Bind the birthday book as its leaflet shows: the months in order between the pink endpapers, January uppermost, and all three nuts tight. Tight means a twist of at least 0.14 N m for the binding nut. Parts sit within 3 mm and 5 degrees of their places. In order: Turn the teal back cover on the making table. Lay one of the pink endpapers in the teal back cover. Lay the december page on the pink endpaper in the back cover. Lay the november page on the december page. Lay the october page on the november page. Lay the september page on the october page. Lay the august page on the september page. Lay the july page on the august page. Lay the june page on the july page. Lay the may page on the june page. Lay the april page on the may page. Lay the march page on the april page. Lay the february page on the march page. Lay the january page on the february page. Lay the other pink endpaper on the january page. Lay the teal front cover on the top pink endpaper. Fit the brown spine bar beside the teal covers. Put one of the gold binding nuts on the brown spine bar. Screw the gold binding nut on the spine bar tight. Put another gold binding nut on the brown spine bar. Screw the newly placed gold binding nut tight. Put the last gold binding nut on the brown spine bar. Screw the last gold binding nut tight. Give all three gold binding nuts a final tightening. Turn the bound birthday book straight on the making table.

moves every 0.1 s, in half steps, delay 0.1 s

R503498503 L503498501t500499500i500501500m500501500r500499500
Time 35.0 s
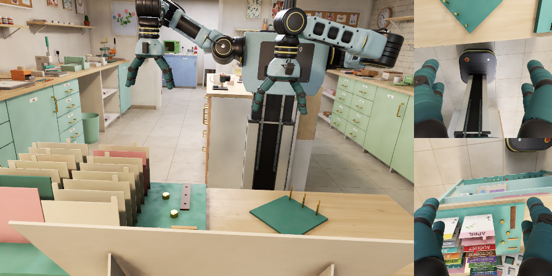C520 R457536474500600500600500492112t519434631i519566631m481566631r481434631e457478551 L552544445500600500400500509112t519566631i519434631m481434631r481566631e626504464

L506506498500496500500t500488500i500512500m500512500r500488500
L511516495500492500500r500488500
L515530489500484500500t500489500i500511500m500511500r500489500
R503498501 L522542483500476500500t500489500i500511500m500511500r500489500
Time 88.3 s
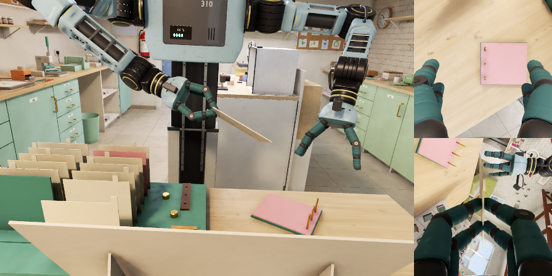C520 R508545420589532468541414529000t519494629i519505631m481505630r481494630e399479435 L577566410478591464415500553112t518566631i519434631m481434631r481566631e616484494

R578624541516536472500
R578624541516536470500
R580622540516536470500e603660562
R581618538516536470500
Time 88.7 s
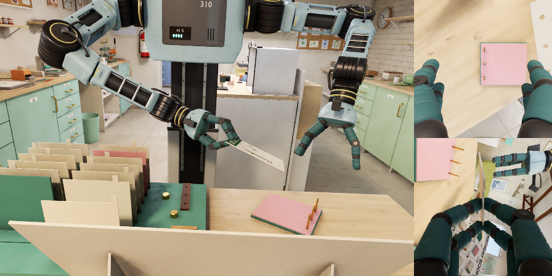C520 R521565425586522453531406513000t519494629i519505631m481505630r481494630e410512438 L577566410478591464415500553112t518566631i519434631m481434631r481566631e616484494

R582606527516532472500
R579592513514528477500
R572570496512522484500
R566552484509516489500
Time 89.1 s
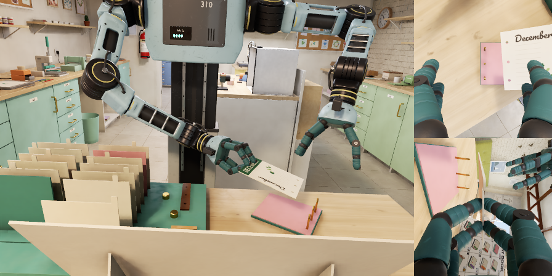C520 R535583429579512440516401501000t519494629i519505631m481505630r481494630e429533451 L577566410478591464415500553112t518566631i519434631m481434631r481566631e616484494

R554536477506510494500
R539526477505506496500
R524516484
R510508493502502499500
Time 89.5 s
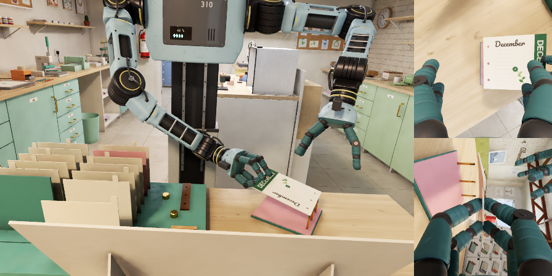C520 R545590426575510435511401497000t519494629i519505631m481505630r481494630e443537458 L577566410478591464415500553112t518566631i519434631m481434631r481566631e616484494

hold
hold
hold
R499500503
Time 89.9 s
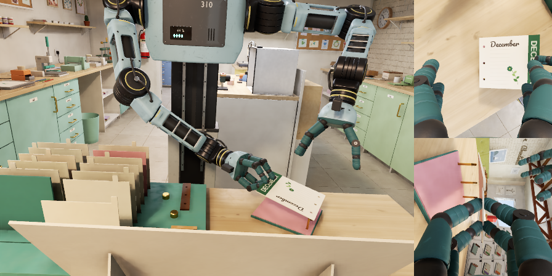C520 R546591425574510434510401496000t519494629i519505631m481505630r481494630e445537460 L577566410478591464415500553112t518566631i519434631m481434631r481566631e616484494

R499500504
R498500507
hold
R496498508502502499500e503498497
hold
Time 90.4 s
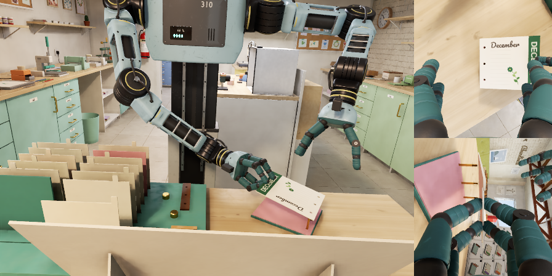C520 R546591425574511434510401495000t519494629i519505631m481505630r481494630e445538460 L577566410478591464415500553112t518566631i519434631m481434631r481566631e616484494

hold
hold
hold
R498500501498498501500
hold
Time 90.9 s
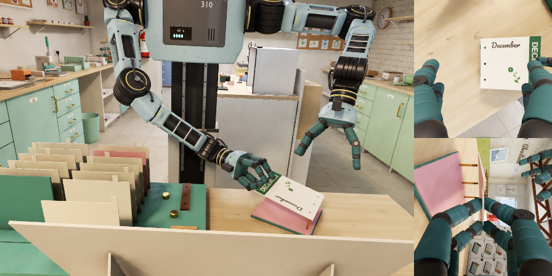C520 R546591426574511433510401495000t519494629i519505631m481505630r481494630e446537459 L577566410478591464415500553112t518566631i519434631m481434631r481566631e616484494

hold
R499502503498500501500
R499504503t500518490i500468475
R499506503
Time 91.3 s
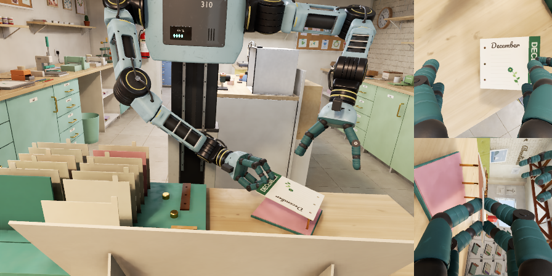C520 R546592426574511434511401496000t519494629i519505630m481505630r481494630e446537459 L577566410478591464415500553112t518566631i519434631m481434631r481566631e616484494

R499508503
R499508503
R497508503
R497508503
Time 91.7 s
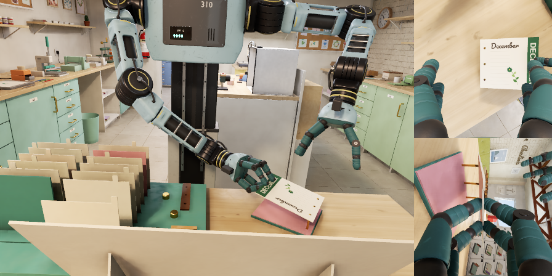C520 R547593426574511434511401496000t519494630i519505630m481505630r481494630e447537460 L577566410478591464415500553112t518566631i519434631m481434631r481566631e616484494

R497508503
R499508503
hold
hold
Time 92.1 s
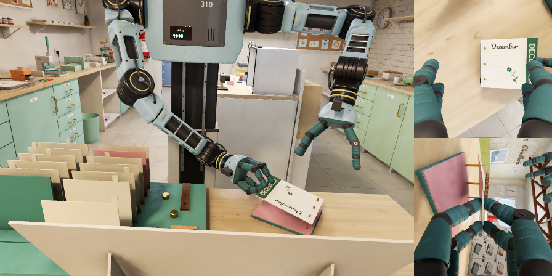C520 R546595426574511434511401496000t519494630i519505630m481505630r481494630e448538461 L577566410478591464415500553112t518566631i519434631m481434631r481566631e616484494

R496500501
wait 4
Rt500514493i500475483m500475484r500524485
Rt500505498i500491496m500491496r500509496
Rt500499500i500501500m500501500r500499500
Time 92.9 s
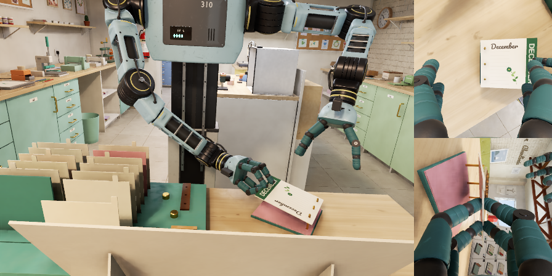C520 R546595426574511434511401496000t519494630i519505630m481505630r481494630e448538462 L577566410478591464415500553112t518566631i519434631m481434631r481566631e616484494

Rt500497500i500503500m500503500r500497500
Rt500495500i500504500m500505500r500495500
Rt500493501i500507500m500507500r500494500
Rt500495501i500506500
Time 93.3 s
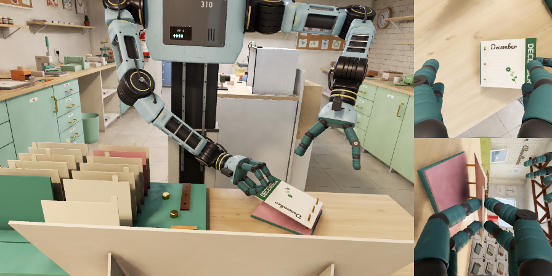C520 R546595426574511434511401496004t519489630i519509631m481510631r481490630e448538462 L577566410478591464415500553112t518566631i519434631m481434631r481566631e616484494

hold
hold
R495498504
R491498505
R482498510
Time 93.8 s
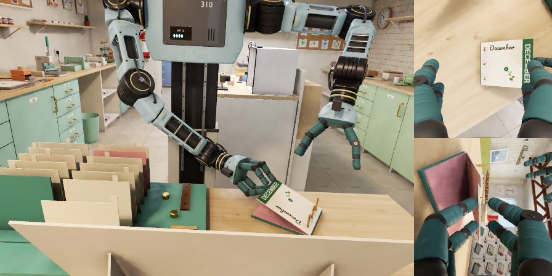C520 R546595426574511434511401496013t519486631i519515631m481515631r481486631e448538462 L577566410478591464415500553112t518566631i519434631m481434631r481566631e616484494

R477498513
R469498520
R462494525
R450486528499496503500
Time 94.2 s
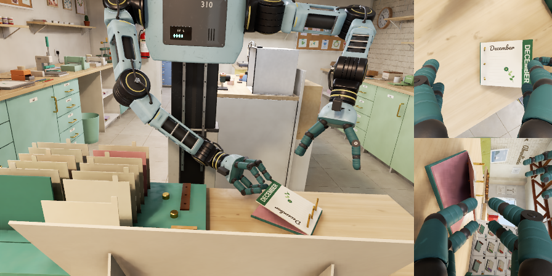C520 R543595428574511434511401496013t519486631i519515631m481515631r481486631e444538461 L577566410478591464415500553112t518566631i519434631m481434631r481566631e616484494

R445478525495492506500
R455480518
R474486510
hold
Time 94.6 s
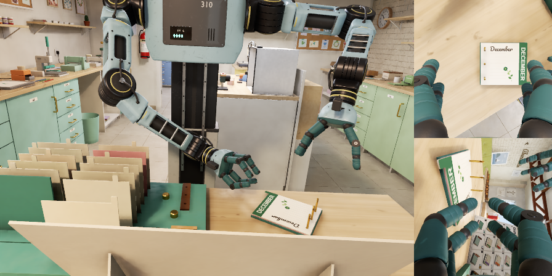C520 R535593431576512436514401497013t519486631i519515631m481515631r481486631e434538457 L577566410478591464415500553112t518566631i519434631m481434631r481566631e616484494

hold
hold
hold
R479474498494490508500e469474468
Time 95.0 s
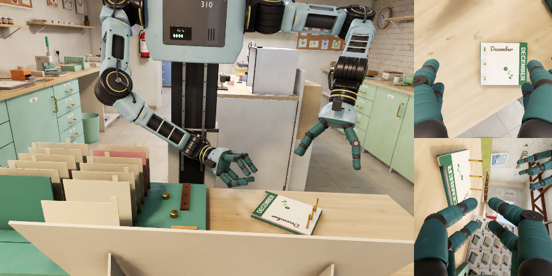C520 R534592432576512436514401498013t519486631i519515631m481515631r481486631e433538457 L577566410478591464415500553112t518566631i519434631m481434631r481566631e616484494

R460448494491478518500
R444424488487470525500
R439416486484466528500
R436410484482466529500e410396432
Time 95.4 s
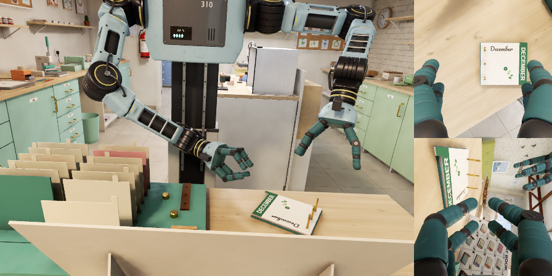C520 R531587431579515441520402502013t519486631i519515631m481515631r481486631e424531450 L577566410478591464415500553112t518566631i519434631m481434631r481566631e616484494

R438410484482464529500e410392446
R441410485484464528500e411392463
R441408485484464528500
R440408487484464528500
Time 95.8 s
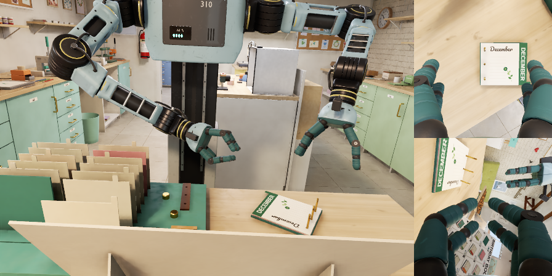C520 R520574429586524455534407516013t519486631i519515631m481515631r481486631e409514440 L577566410478591464415500553112t518566631i519434631m481434631r481566631e616484494

R438412488482464529500
R432420490482464529500
R426426492484464528500
R417434490484464530500
